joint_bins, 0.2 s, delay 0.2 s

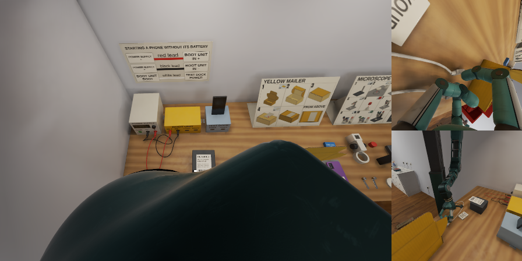R joints 109 6 72 17 -77 7, -10 -407 15, -11 -64 -76, -54 -60 59, 27, tips 0 28 104, 16 9 136, -16 9 136. Torso joints 784. Base. Head -42 62. Camera 78 -44 900, 35 -31 -88, -67 -74 0

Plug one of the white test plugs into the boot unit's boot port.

117 132 133 110 117 152 48 128 128 128 128 128 128 128 128 128 128 128 128 128 128 128
